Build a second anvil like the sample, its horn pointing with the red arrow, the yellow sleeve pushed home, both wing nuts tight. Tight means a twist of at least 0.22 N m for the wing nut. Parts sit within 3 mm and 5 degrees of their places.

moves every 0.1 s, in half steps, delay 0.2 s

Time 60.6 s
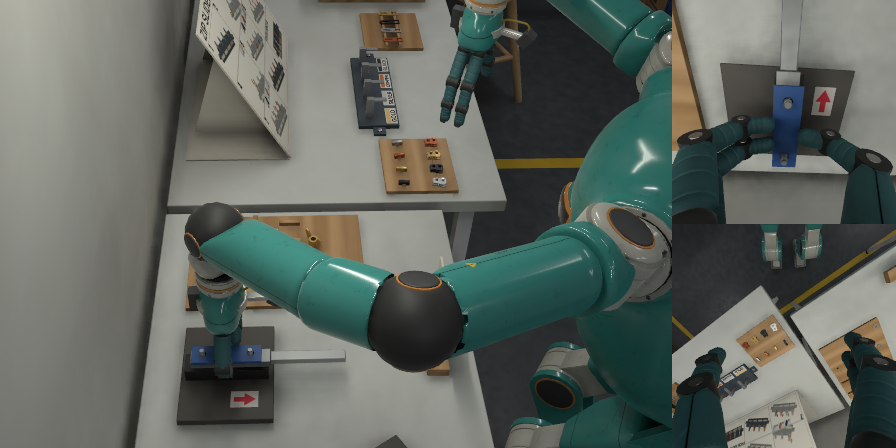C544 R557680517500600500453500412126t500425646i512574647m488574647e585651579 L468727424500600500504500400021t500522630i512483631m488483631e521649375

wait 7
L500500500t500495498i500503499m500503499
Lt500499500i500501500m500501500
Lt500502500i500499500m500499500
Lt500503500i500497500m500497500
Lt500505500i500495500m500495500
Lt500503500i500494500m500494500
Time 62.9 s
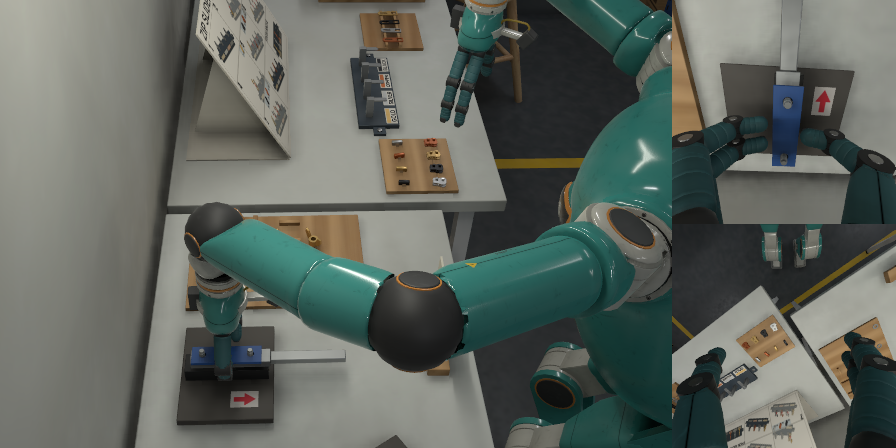C544 R557680517500600500453500412126t500425646i512574647m488574647e585651579 L468726424500600500504500400031t500525630i512476631m488476631e521649375

L521480539500502500500
L524492546500504500500t500499499m500501499
L528500548t500497499i500502499m500502499
L529502546500506500500t500498500i500502500m500502500
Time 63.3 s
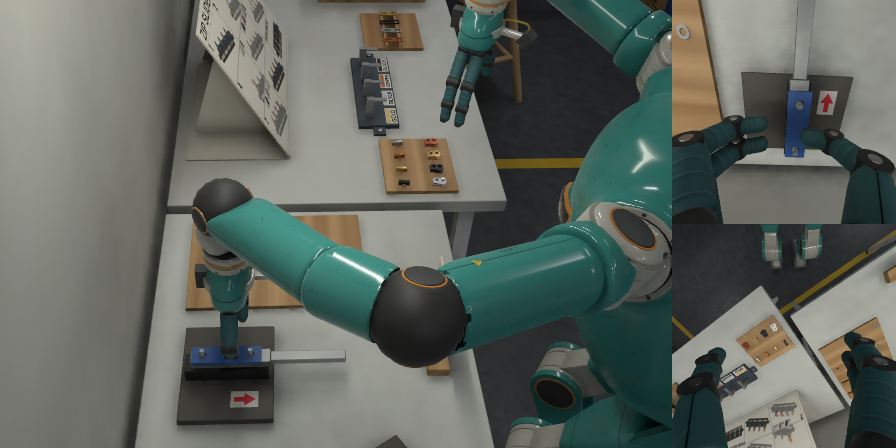C544 R557680517500600500453500412126t500425646i512574647m488574647e585651579 L471720430500600500503500400030t500524630i512477631m488477631e521647377

L529506544501508498500t500499499i500502499m500502499e491490520
L530510542501508498500t500499500i500502500m500502500e490490522
L531512545500506500500t500499499e490492522
L531512545500508500500t500498500i500502500
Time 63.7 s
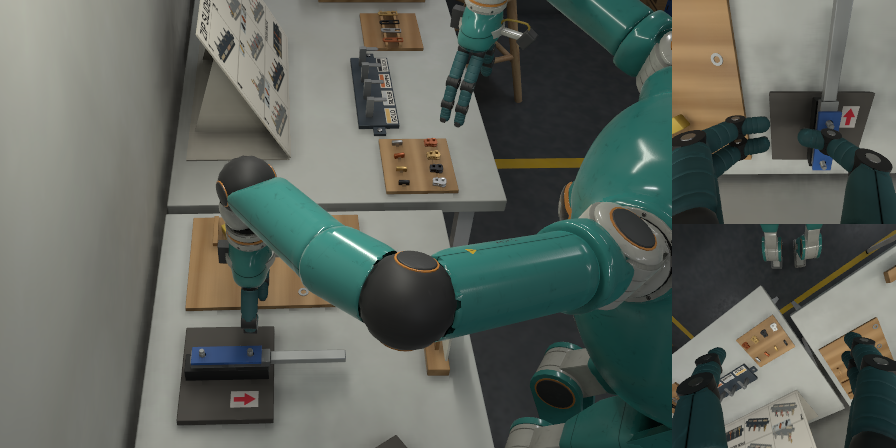C544 R557680517500600500453500412126t500425646i512574647m488574647e585651579 L477721439500600500498500400026t500522629i512479630m488479630e519646380

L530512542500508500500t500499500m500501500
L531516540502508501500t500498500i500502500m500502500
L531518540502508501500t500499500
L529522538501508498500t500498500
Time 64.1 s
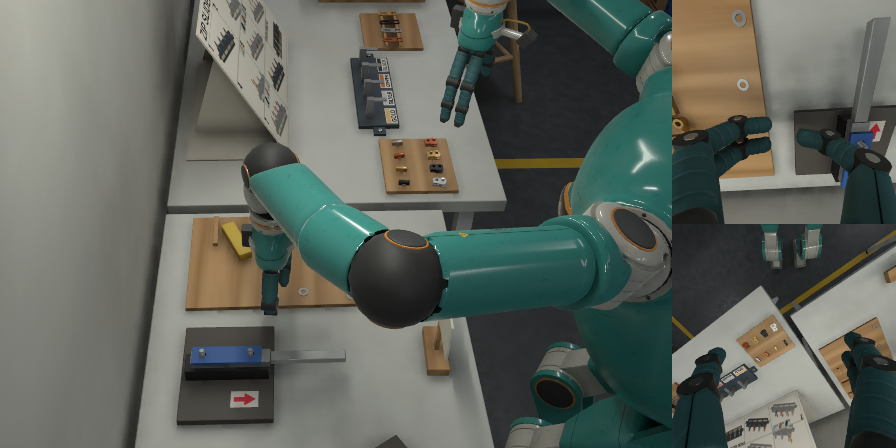C544 R557680517500600500453500412126t500425646i512574647m488574647e585651579 L484724449500600500493500400023t500521629i512481630m488480630e517645386

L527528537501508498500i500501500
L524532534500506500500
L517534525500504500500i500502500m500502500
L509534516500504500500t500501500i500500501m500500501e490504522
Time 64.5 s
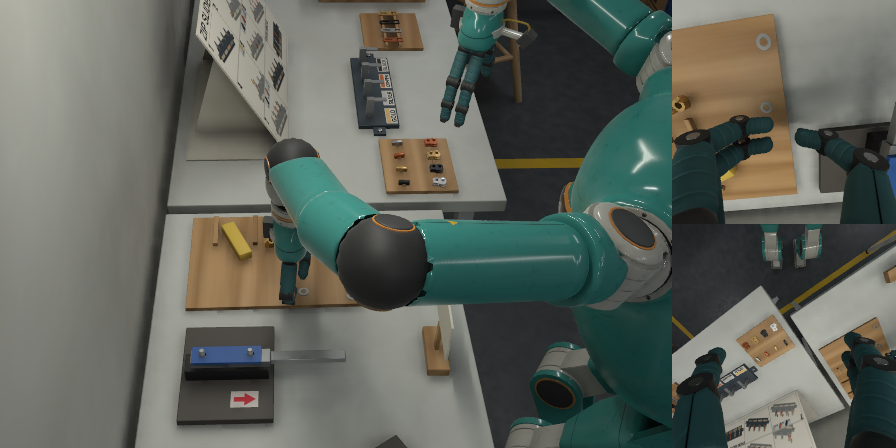C544 R557680517500600500453500412126t500425646i512574647m488574647e585651579 L491730459500600500486500401020t500519629i512482630m488482630e513645393

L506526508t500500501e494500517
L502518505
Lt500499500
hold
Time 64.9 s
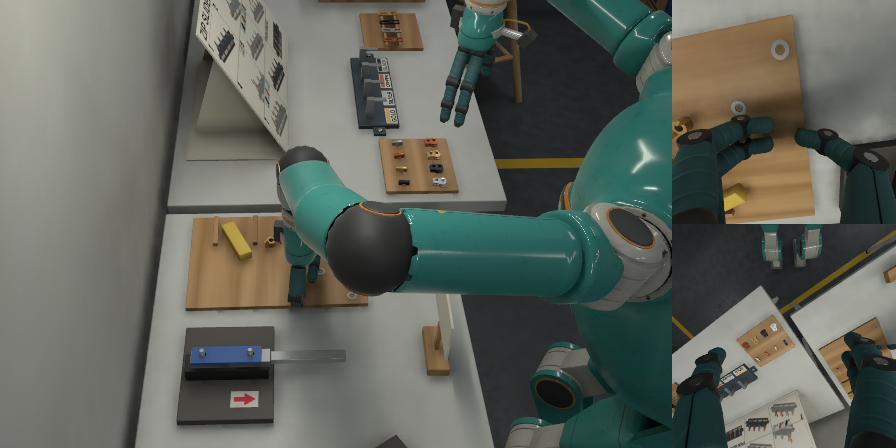C544 R557680517500600500453500412126t500425646i512574647m488574647e585651579 L493736462500600500484500401019t500519630i512483631m488482631e511646397

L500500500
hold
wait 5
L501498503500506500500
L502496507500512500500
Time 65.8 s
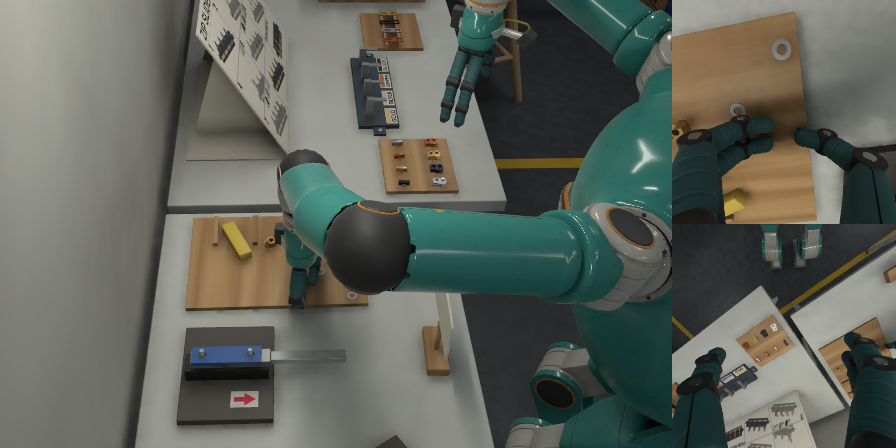C544 R557680517500600500453500412126t500425646i512574647m488574647e585651579 L493737462500600500484500401019t500518629i512482631m488482631e511646397

L505494510500520500500
L508492513500526500500
L508492513500526500500
L506494513500526500500
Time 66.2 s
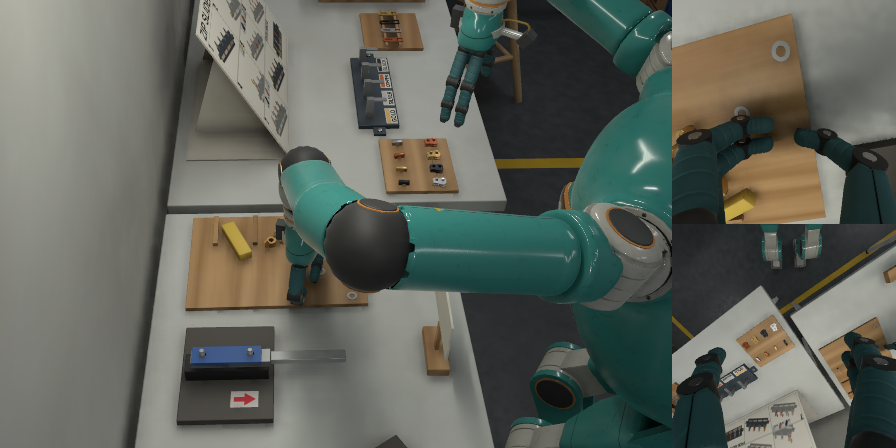C544 R557680517500600500453500412126t500425646i512574647m488574647e585651579 L494736463500600500475500403019t500518629i512482631m488482631e511646398

L506496513500528500500
L509498511500528500500
L509500511500526500500
L506502513500526500500
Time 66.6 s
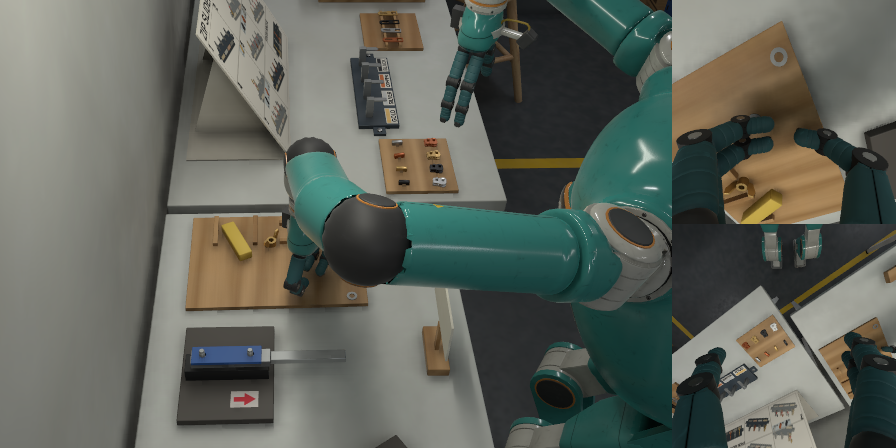C544 R557680517500600500453500412126t500425646i512574647m488574647e585651579 L496735467500600500453500412019t500518629i512482631m488482631e511646400

L506502513500528500500
L508502513500528500500
L508504513500526500500
L508506513500526500500
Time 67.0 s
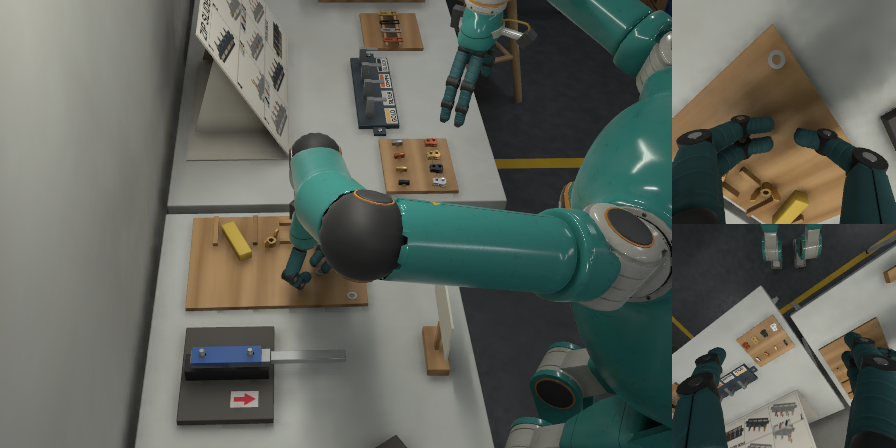C544 R557680517500600500453500412126t500425646i512574647m488574647e585651579 L497735469500600500436500424019t500518629i512482631m488482631e510647402

L507506511501524498500e498498512
L506504508501520498500
L504502508500514500500
L504504506500508500500
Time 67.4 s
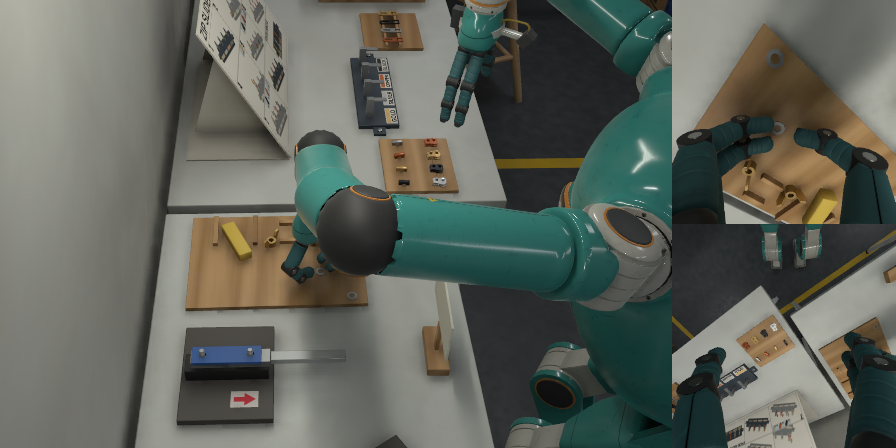C544 R557680517500600500453500412126t500425646i512574647m488574647e585651579 L499736472500600500423500436019t500518629i512482631m488482631e509647404

L503502503500504500500
hold
hold
hold
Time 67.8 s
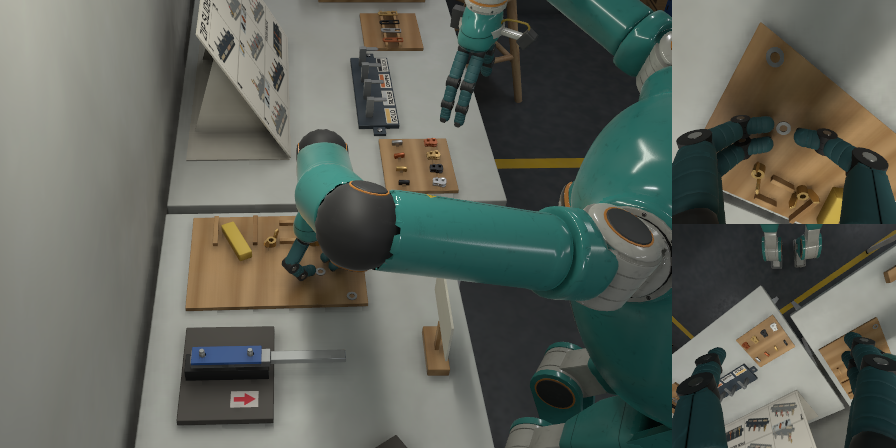C544 R557680517500600500453500412126t500425646i512574647m488574647e585651579 L500737473500600500419500442019t500518629i512482631m488482631e509647406

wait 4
L500502500
hold
L500504500
L500506500
L501506498
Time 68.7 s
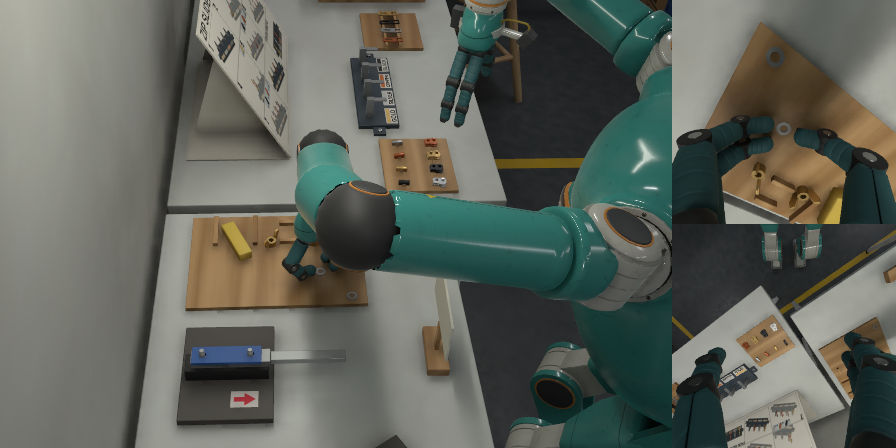C544 R557680517500600500453500412126t500425646i512574647m488574647e585651579 L500737473500600500419500442019t500518629i512482631m488482631e509647406

L499504497
L498504499
L498504499
L500504500
